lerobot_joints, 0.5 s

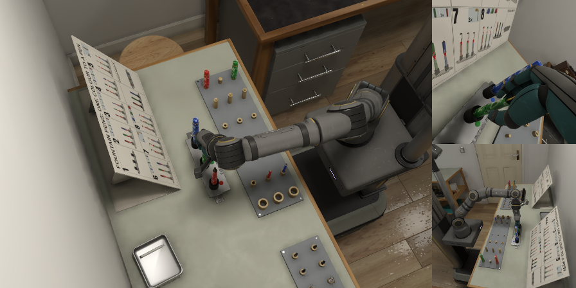R joints -37 45 -52 59 -3 85 83, 564 -21 964, 0 0 -100, 5 -100 0, 21, tips 13 22 104, 17 56 105, 3 57 105. Torso joints 432. Base. Camera 776 476 2148, -19 -39 -90, -92 38 3
{"j1.pos": -36.6, "j2.pos": 44.5, "j3.pos": -52.0, "j4.pos": 59.0, "j5.pos": -3.1, "j6.pos": 84.6, "j7.pos": 83.0, "grip.pos": 26, "thumb_x.pos": 12.8, "thumb_y.pos": 22.5, "thumb_z.pos": 104.3, "index_x.pos": 17.4, "index_y.pos": 56.0, "index_z.pos": 105.4, "middle_x.pos": 3.3, "middle_y.pos": 56.7, "middle_z.pos": 105.4, "t1.pos": 431.6, "forward.pos": 0.0, "left.pos": 0.0, "turn_left.pos": 0.0}

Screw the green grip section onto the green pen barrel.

{"j1.pos": -38.1, "j2.pos": 17.7, "j3.pos": -42.5, "j4.pos": 90.8, "j5.pos": -8.3, "j6.pos": 43.8, "j7.pos": 34.3, "grip.pos": 26, "thumb_x.pos": 12.5, "thumb_y.pos": 23.1, "thumb_z.pos": 104.4, "index_x.pos": 17.4, "index_y.pos": 56.6, "index_z.pos": 104.6, "middle_x.pos": 3.3, "middle_y.pos": 56.6, "middle_z.pos": 105.4, "t1.pos": 431.6, "forward.pos": 0.1, "left.pos": 0.0, "turn_left.pos": 0.0}
